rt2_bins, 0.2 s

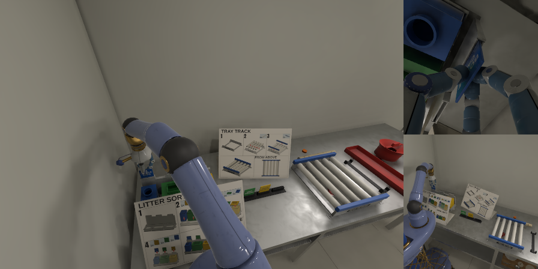R 595 269 206, -1 0 -100, 100 -4 -1, 1, tips 0 -11 146, 6 4 146, -6 5 146. Base. Camera 24 131 828, 77 -18 -61, -23 -97 0

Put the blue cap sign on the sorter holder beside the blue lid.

0 128 128 128 128 128 128 248 128 126 128 129 129 128 127 130 128 128 128 128
